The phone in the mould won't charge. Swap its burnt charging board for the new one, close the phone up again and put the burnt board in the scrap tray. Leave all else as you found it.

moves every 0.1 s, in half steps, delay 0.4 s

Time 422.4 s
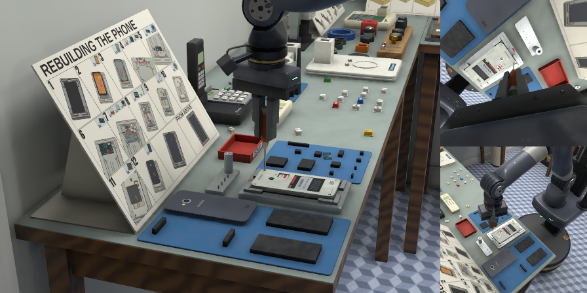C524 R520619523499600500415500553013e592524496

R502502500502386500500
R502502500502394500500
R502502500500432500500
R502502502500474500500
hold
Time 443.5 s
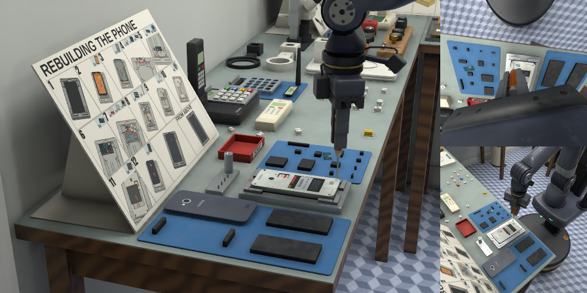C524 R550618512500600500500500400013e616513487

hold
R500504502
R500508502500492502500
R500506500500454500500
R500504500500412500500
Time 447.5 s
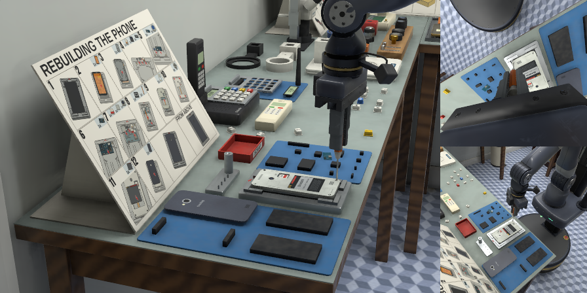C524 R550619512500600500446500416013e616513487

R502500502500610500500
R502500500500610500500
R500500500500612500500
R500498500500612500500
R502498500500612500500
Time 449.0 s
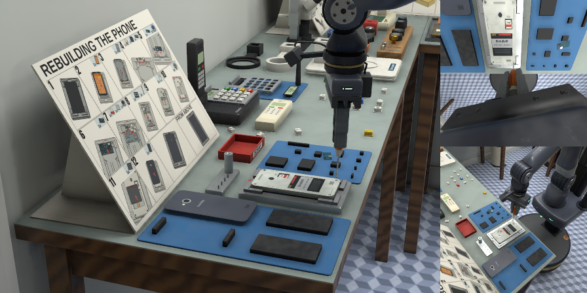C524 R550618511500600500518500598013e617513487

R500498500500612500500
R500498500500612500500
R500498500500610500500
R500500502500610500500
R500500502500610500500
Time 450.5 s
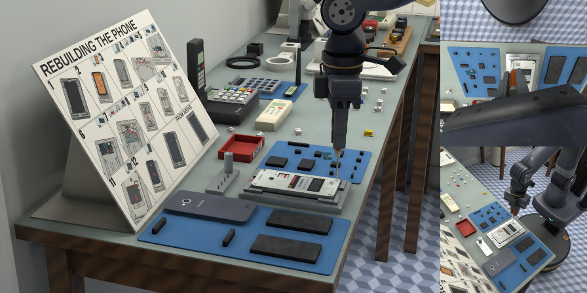C524 R550618512500600500489500401013e616513487

R502504500500388500500
R502504500500388500500
R502504500500386500500
R502504500500388500500
R502504500500386500500
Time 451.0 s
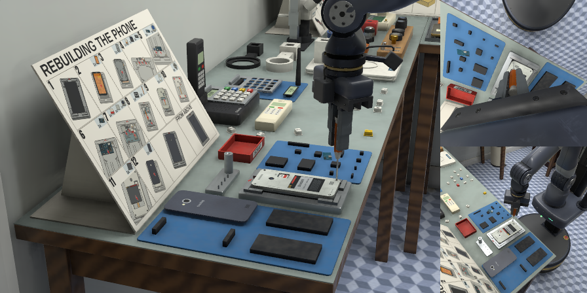C524 R550619511500600500548500412013e616513487

R502504500500386500500
R502504500500386500500
R502504500500388500500
R502504502500386498500
R502504502500386498500
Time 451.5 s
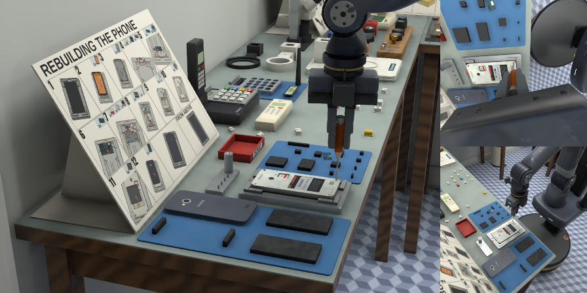C524 R550619511500600500600500497013e616513487

R502504502500388500500
R502504500500388500500
R502504500500386500500
R502504500500384500500
R502504500500386500500
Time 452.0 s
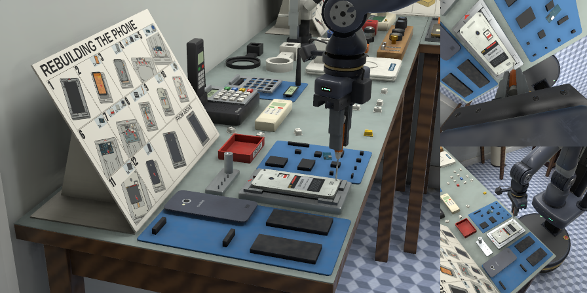C524 R550619512500600500553500585013e616513487

R502504500502386498500
R502504500502388498500
R500502500500386498500
R500502502500388500500
R500504502500386500500
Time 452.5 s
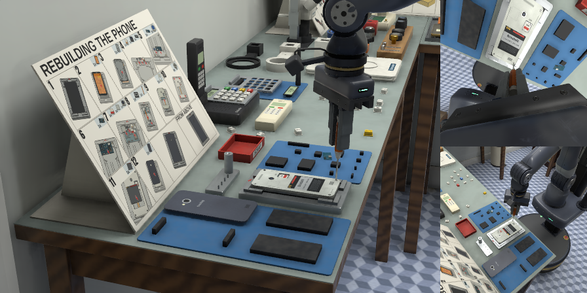C524 R550619512499600500453499588013e616513487

R502504500500386500500
R502504500500386500500
R502504500500386500500
R502504502500388500500
R500504502502394500500
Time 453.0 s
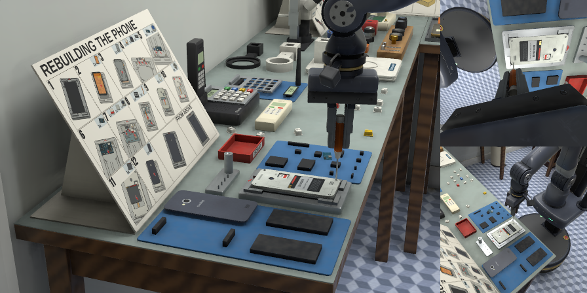C524 R550619512499600500400499503013e616513487

R500504502502434500500
R502504502502474500500
R502504502500494500500
hold
hold
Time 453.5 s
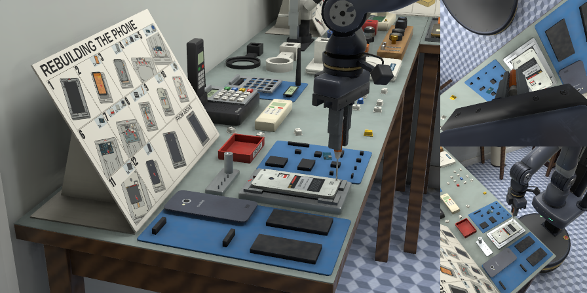C524 R550619512499600500442499419013e616513487

hold
R502498502
R502494502502506498500
R500494500500546500500
R500496500500588500500
R502498500500606500500
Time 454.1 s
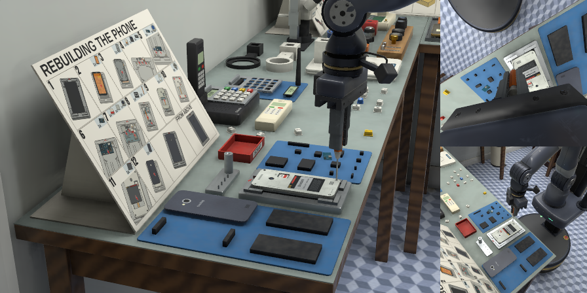C524 R550619512499600499446499416013e616513487

R502498500500610500500
R502498500500612500500
R502500500500612500500
R500500500500610500500
R502500502500610500500
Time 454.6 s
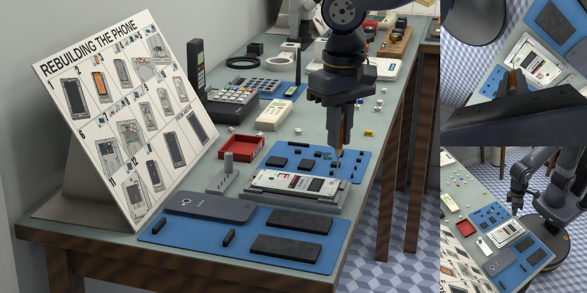C524 R550618512500600500410500456013e616513487

R502500502498612500500
R502500500498612500500
R500498500500612500500
R500498500500610500500
R502500498500610500500
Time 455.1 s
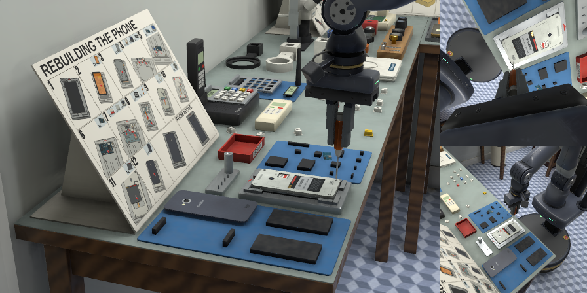C524 R550618512500600500417500556013e616513487

R502500498500612500500
R500498500500612500500
R500498500500612500500
R500500500500612500500
R502500500500610500500
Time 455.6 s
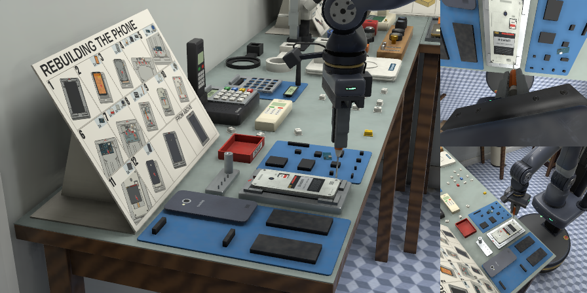C524 R550618512500600500507500600013e617513487

R500500500498612502500
R500500500500612502500
R500498500500610500500
R500498500500610500500
R500500502500610500500
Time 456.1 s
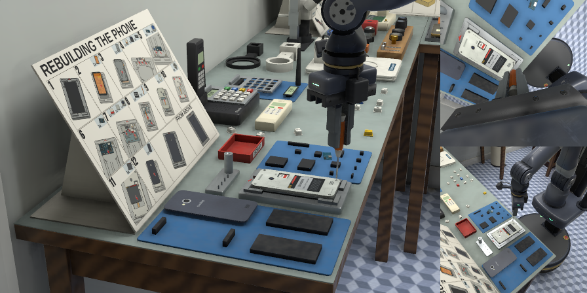C524 R550618511500600500590500544013e616513487

R500500502500610500500
R500498500500612500500
R502498500500612500500
R502500502500610500500
R500500502500602500500
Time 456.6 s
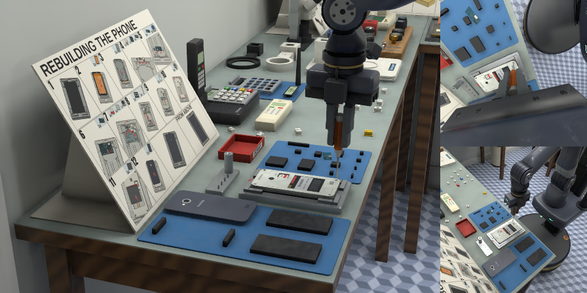C524 R550618511500600500583500444013e616513487

R500504502500564502500
R502510500500516502500
R502508500500458500500
R500504498500412498500
R502504498500390500500
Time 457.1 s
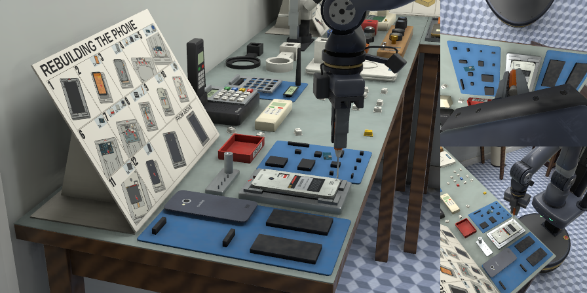C524 R550618512500600500496500400013e616513487

R502504500500386500500
R502504500498388500500
R502504500498388498500
R502504500500386500500
R502504500500386500500
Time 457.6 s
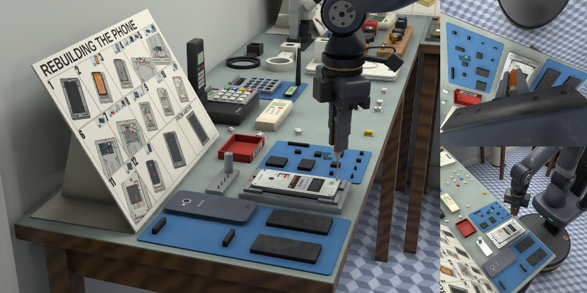C524 R550619511500600501538501408013e616513487

R502504500500386500500
R502504500500386498500
R502504500500388498500
R502504500500386500500
R502504502500386500500
